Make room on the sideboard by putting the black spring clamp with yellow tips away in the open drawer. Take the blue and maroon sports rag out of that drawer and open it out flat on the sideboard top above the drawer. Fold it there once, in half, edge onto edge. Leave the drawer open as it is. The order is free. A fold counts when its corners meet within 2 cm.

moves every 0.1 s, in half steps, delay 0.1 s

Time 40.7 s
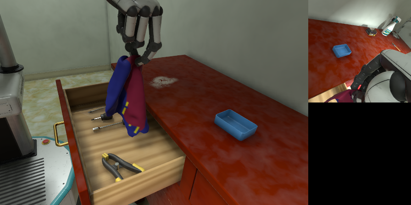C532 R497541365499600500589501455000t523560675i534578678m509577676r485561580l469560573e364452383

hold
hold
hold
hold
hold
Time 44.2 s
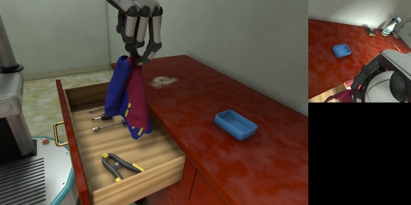C532 R497541365499600500589501455000t523560675i534578678m509577676r485561580l469560573e364452383

hold
hold
hold
hold
hold
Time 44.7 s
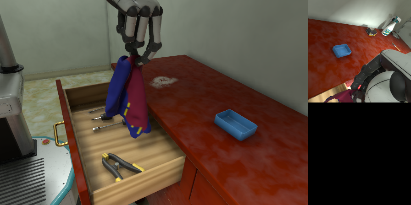C532 R497541365499600500589501455000t523560675i534578678m509577676r485561580l469560573e364452383

hold
hold
hold
hold
hold
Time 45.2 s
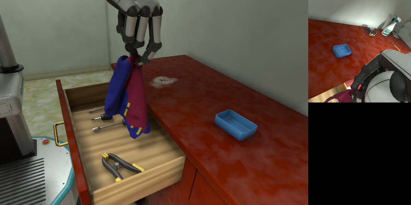C532 R497541365499600500589501455000t523560675i534578678m509577676r485561580l469560573e364452383

hold
R482498524500492500500
R462498552500484500500
R447498573498480499500
R439498584500476500500
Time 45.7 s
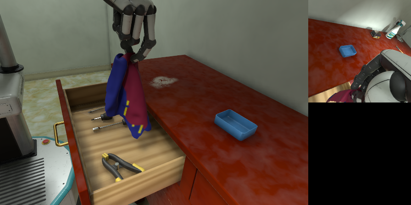C532 R490541375500600499593500464000t523560675i534578678m509577676r485561580l469560573e357450385

R437500590502472501500
R437498590502472501500
R438500588502474501500
R438500588503474502500
R436500587503472502500
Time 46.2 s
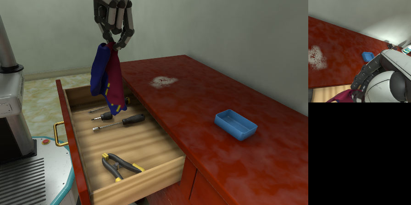C532 R473541399500600498599500488000t523560675i534578678m509577676r485561580l469560573e340449385

R435500589503472502500
R435502589503472502500
R436502592503472502500
R438500591503472502500
R446498591503474502500
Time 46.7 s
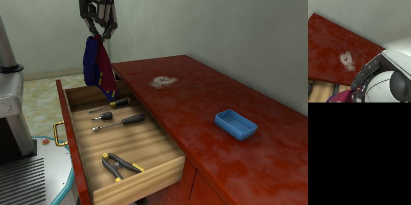C532 R456542424501600498599500514000t523560675i534578678m509577676r485561580l469560573e330450381

R471496590503476502500
R500496584503480502500
R535496568503488502500
R558496550
R572498533
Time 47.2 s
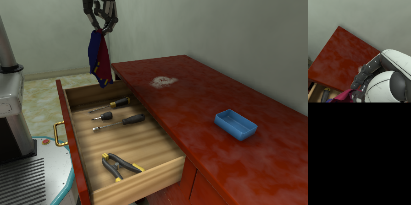C532 R459541444500600498596501528000t523560675i534578678m509577676r485561580l469560573e340449384

R577498524503504500500
R577498519504506498500
R577502517504508498500
R579508511502512497500
R579512503500516497500
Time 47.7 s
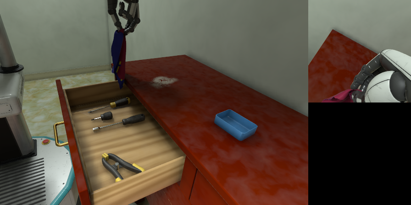C532 R480542450499600500597502523000t523560675i534578678m509577676r485561580l469560573e359451393

R574516497500520497500
R569520491502522497500
R565524488502524497500
R565526486500524497500
R565530483500522497500
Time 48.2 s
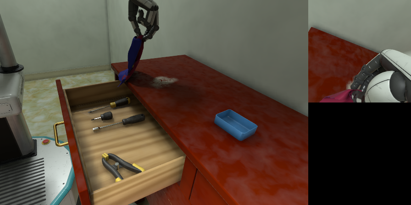C532 R498548448498600500600502503000t523560675i534578678m509577676r485561580l469560573e375457400

R563534482500520497500
R560538482500516497500
R560542482500514497500
R558544478500514497500
R555546479500512497500
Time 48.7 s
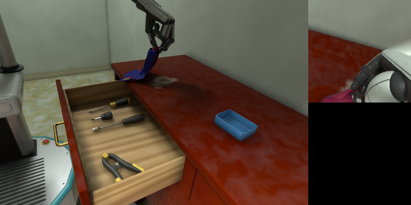C532 R515559444498600500599502488000t523560675i534578678m509577676r485561580l469560573e390466405

R556544481500510497500
R559546481500510497500
R557546477501510496500
R552546476501510496500
R547542480500508497500
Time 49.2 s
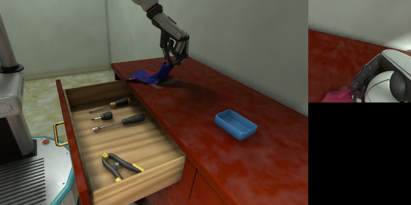C532 R529572439499600500598501479000t523560675i534578678m509577676r485561580l469560573e403477407

R546540481500508497500
R540532482500508497500
R533526485500508497500
R532522486500508497500
R529522487501506498500
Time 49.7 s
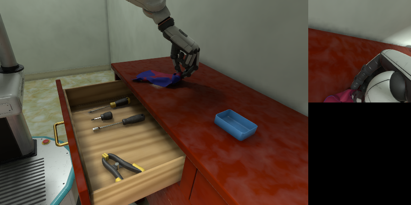C532 R540581435499600500596501473000t523560675i534578678m509577676r485561580l469560573e412488408

R517514490
R506502495500502497500
hold
hold
hold
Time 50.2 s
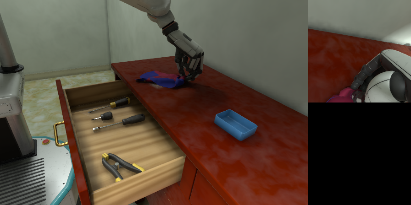C532 R543582434500600500596500471000t523560675i534578678m509577676r485561580l469560573e414491408

hold
Rt500504498i498498499m499500500r500499502l501499502
Rt499491501i499507500m500509501r501495505l501498504
Rt499483502i500513501m500514502r500497512l501497510
Rt499481502i501513501m500513502r500498510
Rt499489501
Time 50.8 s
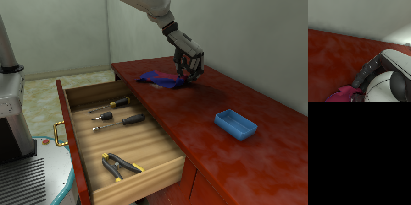C532 R543582434500600500596500471024t521545677i534590678m509590678r486557591l470556582e414491408

Ri500502500m500502500r500500503l500500502
Rr500500502l500499502
hold
hold
Rl501500500
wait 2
R515498496501494498500
R532498496500488497500
